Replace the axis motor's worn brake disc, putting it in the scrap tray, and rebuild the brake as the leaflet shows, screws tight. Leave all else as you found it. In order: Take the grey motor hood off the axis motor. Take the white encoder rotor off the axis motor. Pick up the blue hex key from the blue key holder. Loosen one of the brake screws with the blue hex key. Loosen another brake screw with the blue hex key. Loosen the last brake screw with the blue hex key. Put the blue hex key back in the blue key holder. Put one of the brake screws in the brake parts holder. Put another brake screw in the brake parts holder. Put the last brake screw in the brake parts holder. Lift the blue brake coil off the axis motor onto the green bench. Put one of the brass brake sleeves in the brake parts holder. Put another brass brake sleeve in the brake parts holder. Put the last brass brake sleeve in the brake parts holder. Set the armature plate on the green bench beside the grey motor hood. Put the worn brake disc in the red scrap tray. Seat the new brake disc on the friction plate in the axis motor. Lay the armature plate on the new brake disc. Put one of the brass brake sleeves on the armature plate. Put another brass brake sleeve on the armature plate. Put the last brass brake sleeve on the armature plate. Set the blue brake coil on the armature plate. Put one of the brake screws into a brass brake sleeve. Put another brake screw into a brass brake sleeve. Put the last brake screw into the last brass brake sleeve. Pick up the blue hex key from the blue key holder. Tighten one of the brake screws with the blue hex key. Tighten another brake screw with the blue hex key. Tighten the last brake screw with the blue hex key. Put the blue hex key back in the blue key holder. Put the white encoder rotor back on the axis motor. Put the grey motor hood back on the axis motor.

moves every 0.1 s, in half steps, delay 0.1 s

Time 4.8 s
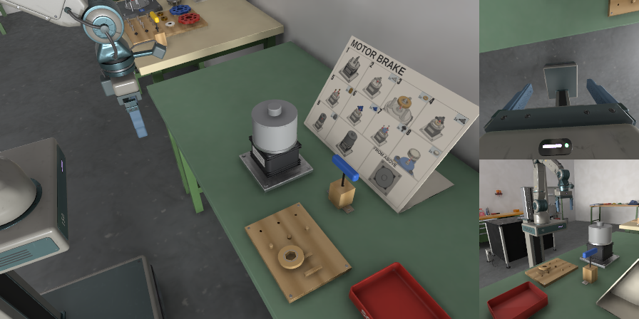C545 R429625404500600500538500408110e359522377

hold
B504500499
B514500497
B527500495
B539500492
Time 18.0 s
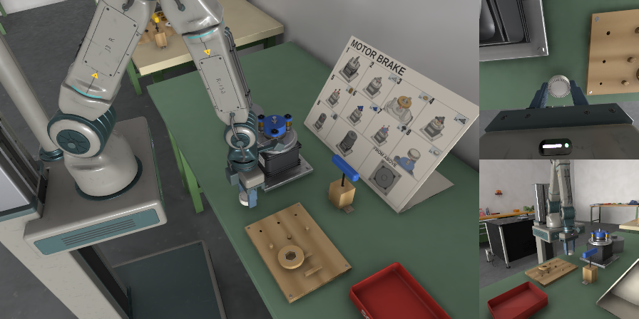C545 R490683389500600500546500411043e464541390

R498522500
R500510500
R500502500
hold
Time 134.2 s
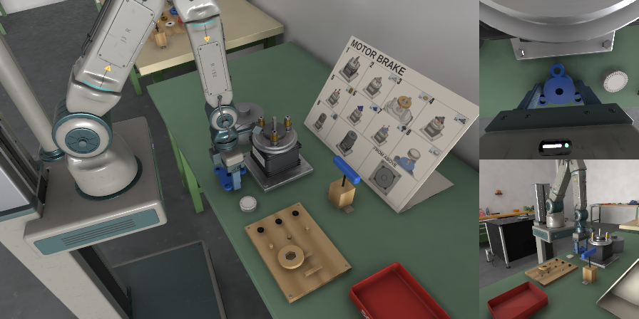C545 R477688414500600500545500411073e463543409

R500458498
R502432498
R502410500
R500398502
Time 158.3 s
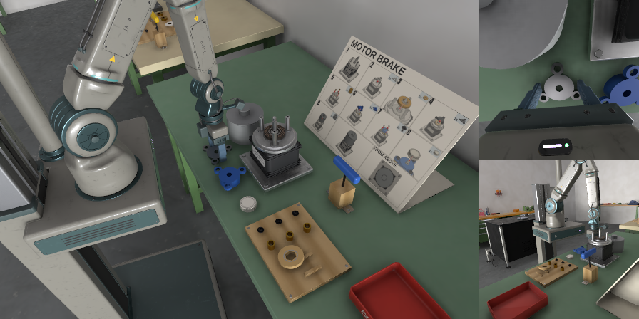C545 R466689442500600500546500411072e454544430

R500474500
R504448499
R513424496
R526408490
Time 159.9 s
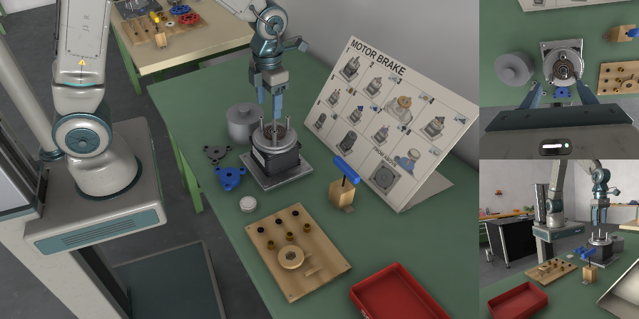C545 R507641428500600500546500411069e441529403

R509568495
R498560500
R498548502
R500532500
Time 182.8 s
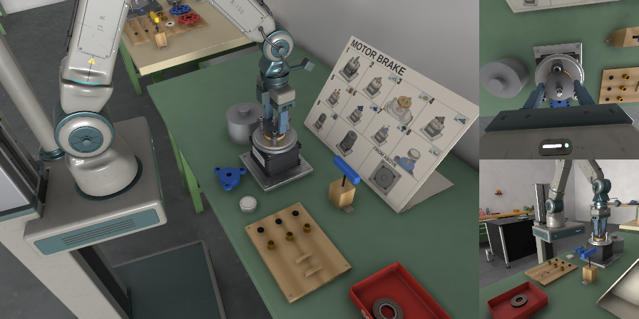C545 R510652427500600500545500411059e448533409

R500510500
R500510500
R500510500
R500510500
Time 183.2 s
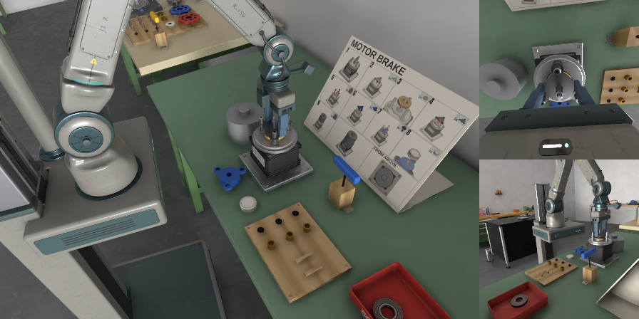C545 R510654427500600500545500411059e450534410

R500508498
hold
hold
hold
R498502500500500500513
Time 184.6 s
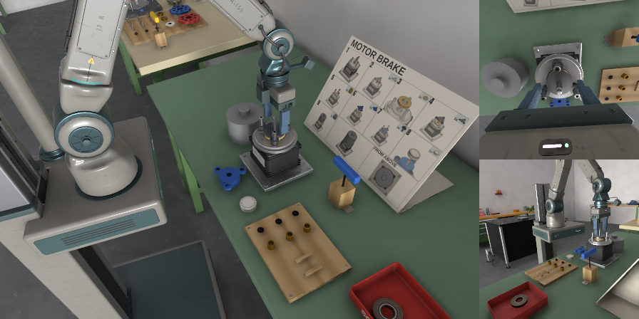C545 R510648427500600500545500411072e447532409

R512452457
R519482430
R523510412500500500460
R525528403500500500460e529510484
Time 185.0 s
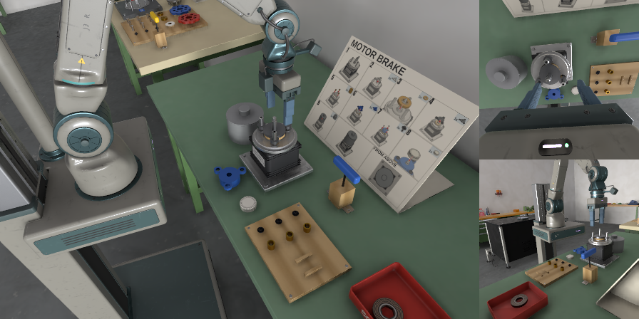C545 R512638418500600500545500411072e442529404

R524538405498500500460e535514483
R519552414498500500489e545520481
R518564420e552528477
R518572424e556534476
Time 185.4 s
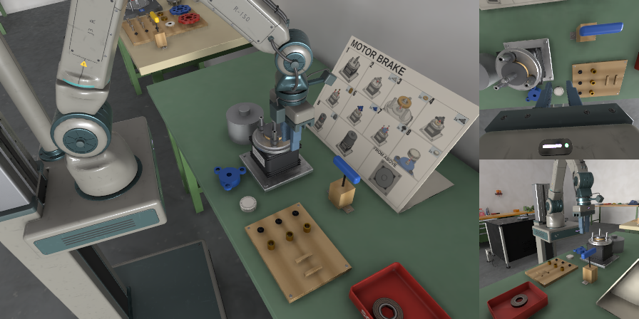C545 R517647398500600500545500411028e450533399

R517574428
R517574428
R519572428
R518568434
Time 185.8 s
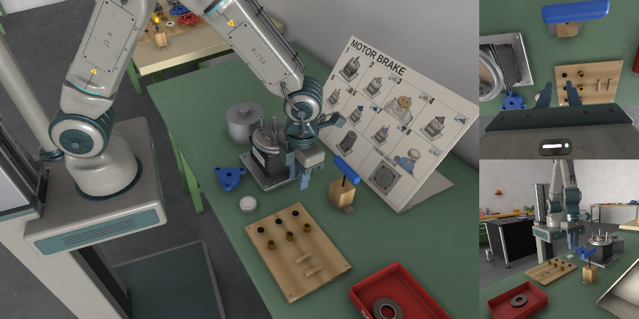C545 R521663382500600500545500411028e463541393

R513564441
R509556453
R507550467
R504538484
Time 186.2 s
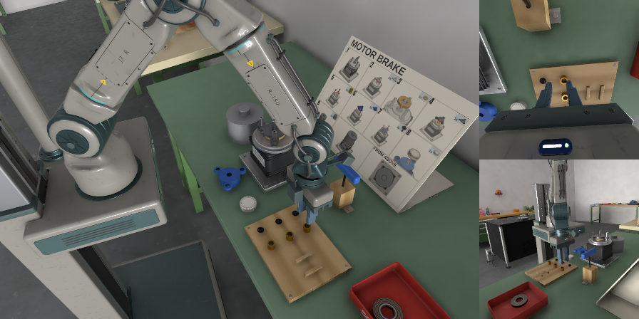C545 R525677369500600500545500411028e473550385

R500528498
R498520502500500500500
R500512500
R500506498
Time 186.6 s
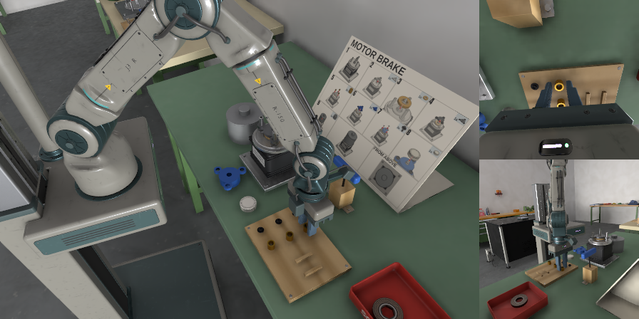C545 R525684367500600500546500411028e477554383

R500502500
hold
hold
R500500500500500500472
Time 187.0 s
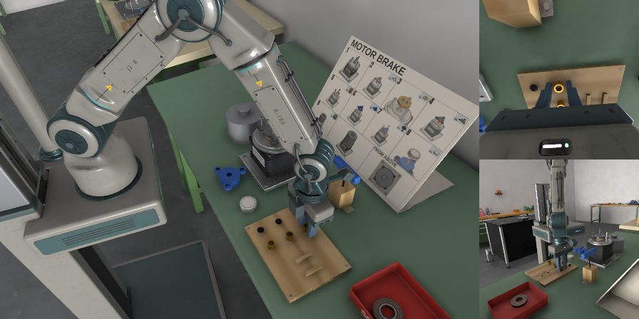C545 R525684367500600500546500411028e477555383

hold
hold
hold
R500496500
R500488500
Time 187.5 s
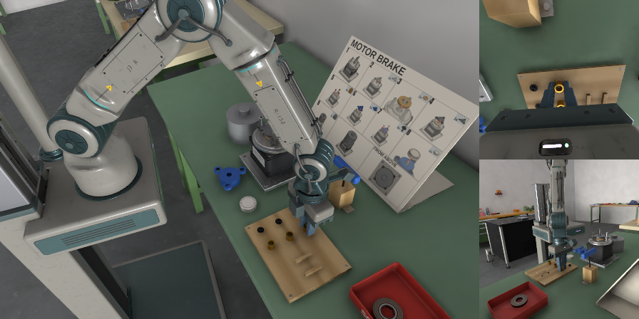C545 R525684367500600500546500411017e477555383

R499476504
R497460520
R496446538
R493438558
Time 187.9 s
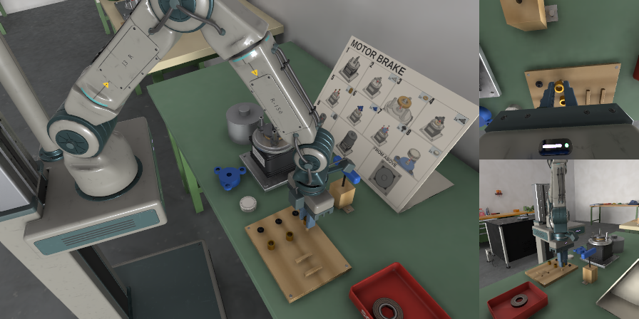C545 R525678370500600500545500411017e474551384

R493436572
R492436578
R492434580
R492434580
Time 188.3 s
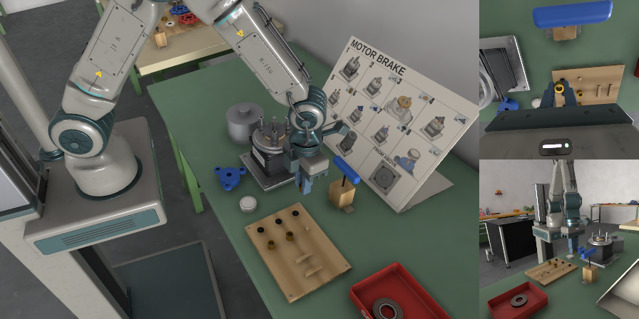C545 R523664385500600500545499411017e465543393

R492436578
R492436578
R492438580
R491446584
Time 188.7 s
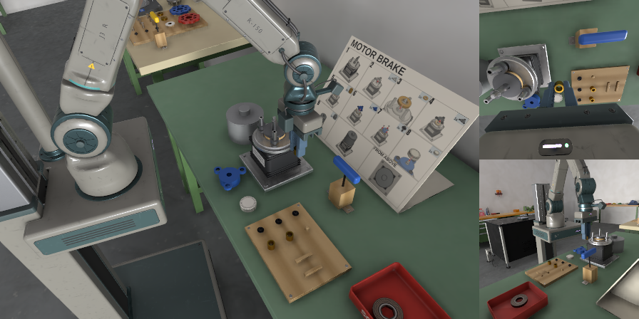C545 R521650402500600500545500411017e455536401

R493456588
R491470588
R492484582
R494500568
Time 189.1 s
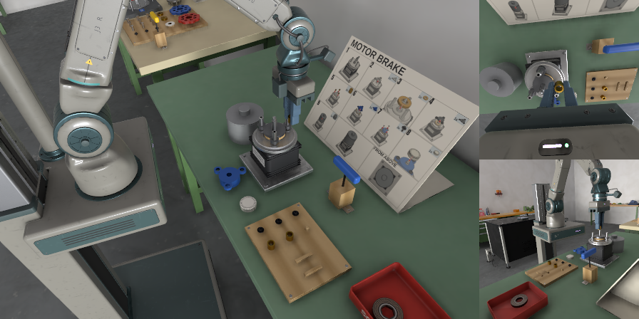C545 R519641421500600500545500411017e449533407

R494516552
R497524532
R498526514
R499518504
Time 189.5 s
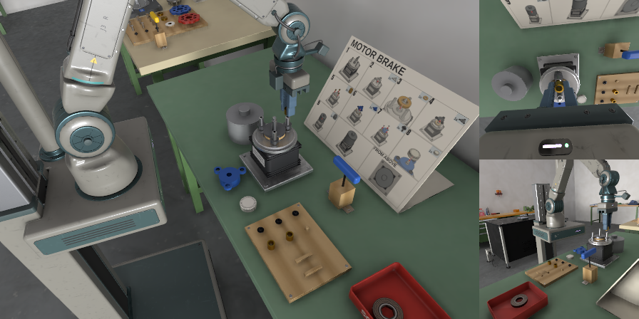C545 R518645431500600500545500411017e450535411

R500508502
hold
R500502500
hold
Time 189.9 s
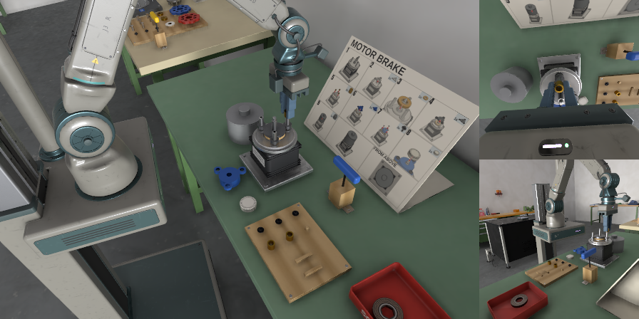C545 R518646431500600500545500411017e451535412

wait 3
R500502500
R500508500
R500512500
R500512498
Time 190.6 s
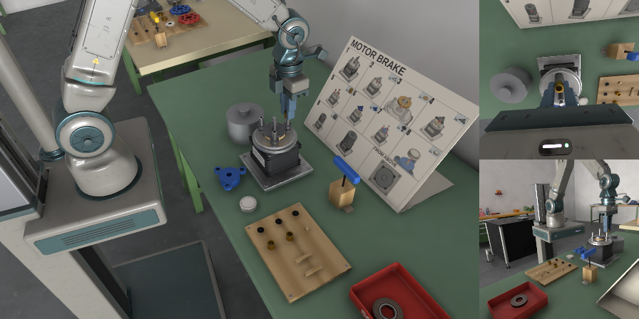C545 R518647431500600500545500411017e451536412

R500510498
R498510500
R498510500
R500512500
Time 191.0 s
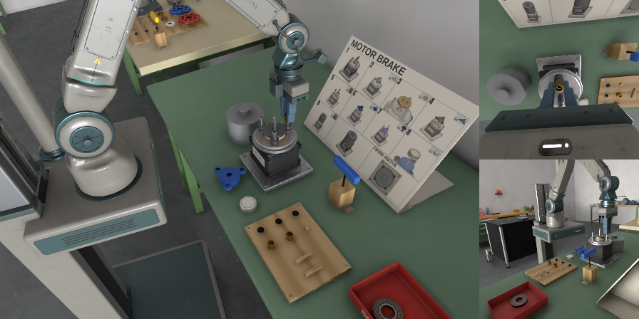C545 R518650431500600500545500411017e453537413

R500512500
R500512500
R500510500
R500508500
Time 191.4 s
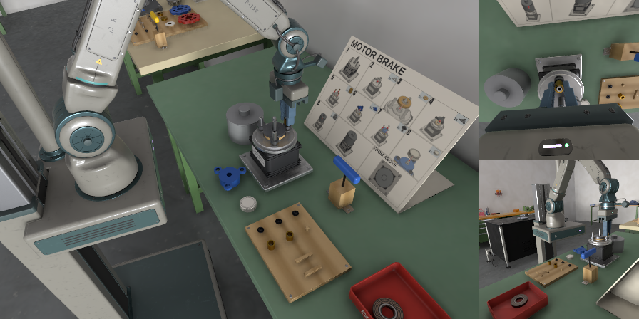C545 R518653431500600500545500411017e454538413

R500504500
R500504500
hold
hold
R500500500
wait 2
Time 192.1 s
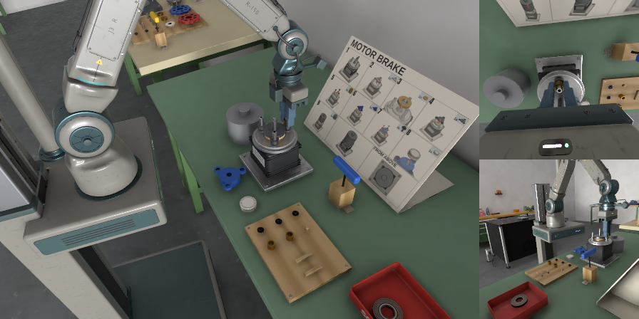C545 R518653431500600500545500411017e454538413

hold
R500500500500500500511
hold
hold
hold
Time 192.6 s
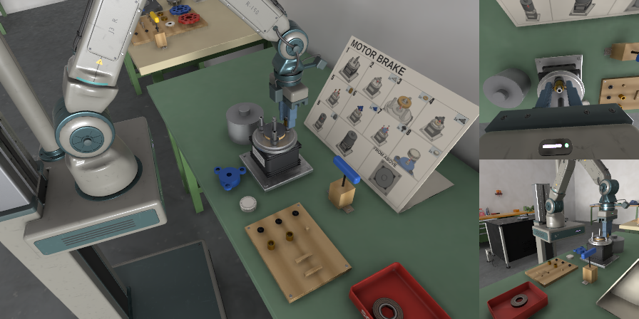C545 R518653431500600500545500411028e454538413

R500498500
R500488500
R500476500
R500456500
R501442496500498500500
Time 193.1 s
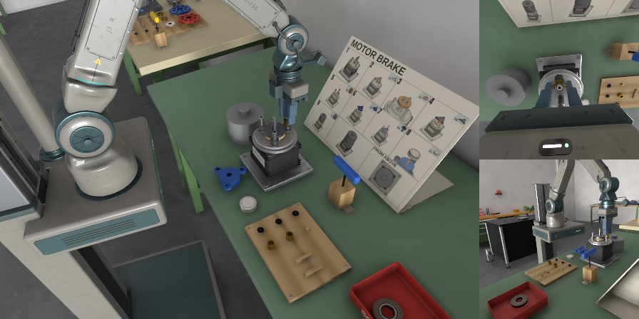C545 R518650431500600500545500411028e453537413

R499442478500492500500
R499454453500486500500
R497484427500484500500
R494516406500482500500
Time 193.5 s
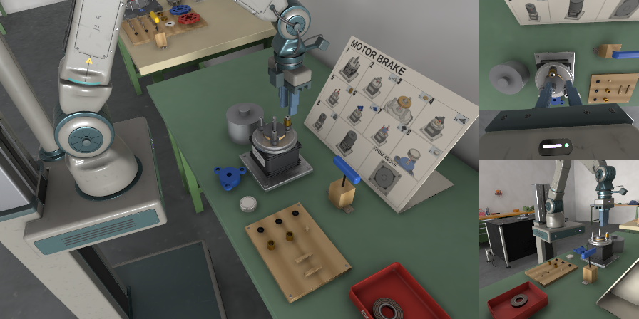C545 R518639424501600500552500414028e447532408

R493536398500482502500
R493544398500482502500
R494554404500484500500
R494562408500484500500
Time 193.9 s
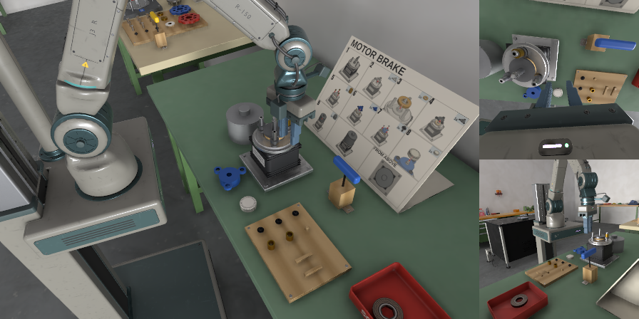C545 R516647403500600500563500422028e449532400

R493566410500482500500
R493568410500482500500
R493568410500484500500
R495566412500484498500
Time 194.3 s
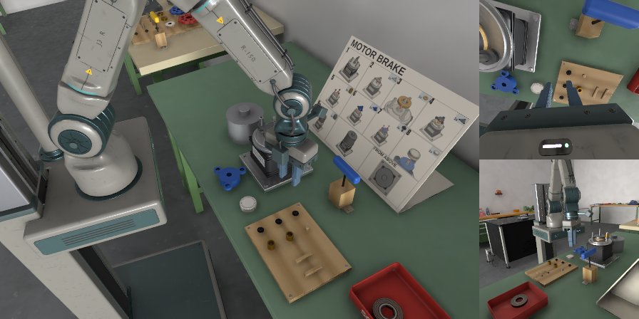C545 R515661383500600500573501431028e457537392

R494562416498484498500
R494558422498482500500
R495556439500482500500
R498552459500484500500
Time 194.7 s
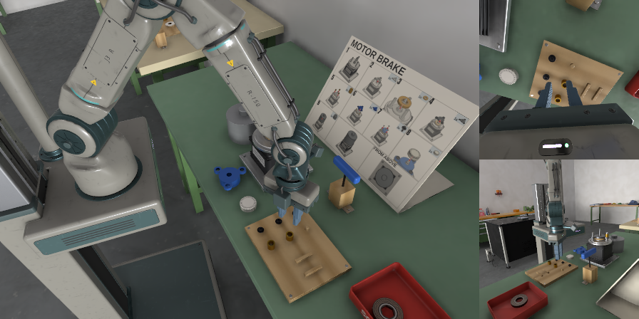C545 R514675365500600500581500441028e466544380

R499540480
R499530494
R498520500500500498500
R500512500
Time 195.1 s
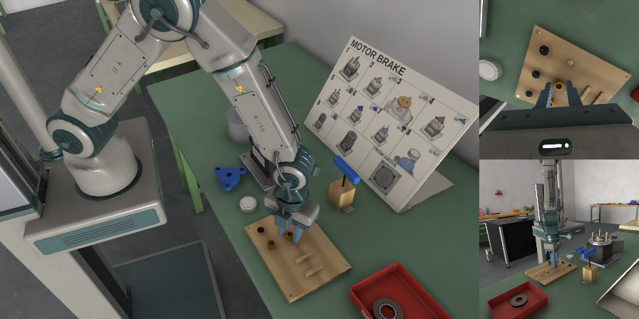C545 R514683361500600500584500446028e471550374

R500506500
hold
hold
hold
R500500502500500500472
